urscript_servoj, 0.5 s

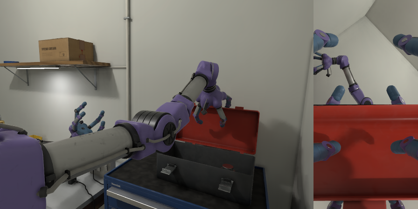R joints 81 15 37 34 -93 -21, 928 -469 1247, 64 -9 -76, 64 61 46, 126, tips 0 -73 179, 72 0 179, 1 73 179, -72 0 178. L joints 65 4 3 -84 131 -143, 777 151 1225, 11 -60 79, 7 80 60, 136, tips 0 77 179, 78 0 179, 0 -78 179, -78 0 179. Camera -38 -531 1433, 92 35 -15, 36 -93 1
servoj([1.4124, 0.2643, 0.6435, 0.5949, -1.6248, -0.3723]) # right
rq_move(91) # right
set_thumb([0.000, -0.073, 0.179]) # right
set_index([0.072, 0.000, 0.179]) # right
set_middle([0.001, 0.073, 0.179]) # right
set_ring([-0.072, 0.000, 0.178]) # right
servoj([1.1418, 0.0691, 0.0468, -1.4703, 2.2783, -2.5026]) # left
rq_move(78) # left
set_thumb([0.000, 0.077, 0.179]) # left
set_index([0.078, 0.000, 0.179]) # left
set_middle([0.000, -0.078, 0.179]) # left
set_ring([-0.078, 0.000, 0.179]) # left

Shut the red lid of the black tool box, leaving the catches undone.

servoj([1.3105, 0.2802, 0.8649, 0.6982, -1.7990, -0.2744]) # right
rq_move(93) # right
set_middle([0.000, 0.071, 0.179]) # right
set_ring([-0.069, -0.003, 0.178]) # right
servoj([1.1434, 0.0691, 0.0435, -1.4714, 2.2802, -2.5049]) # left
set_middle([0.000, -0.078, 0.178]) # left
